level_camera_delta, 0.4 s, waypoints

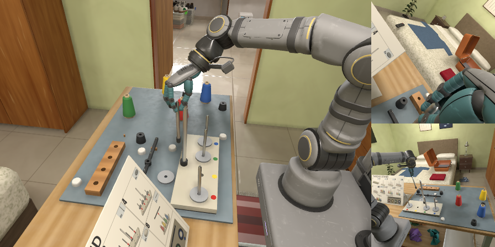R -12 346 545, -4 99 -14, -97 -7 -24, 2, tips 13 31 104, 18 46 105, 4 45 106. Base. Camera 662, 2 59 81, 100 -3 0

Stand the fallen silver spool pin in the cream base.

R576582531493481503498t501510497i499493497m499497498 B500500500
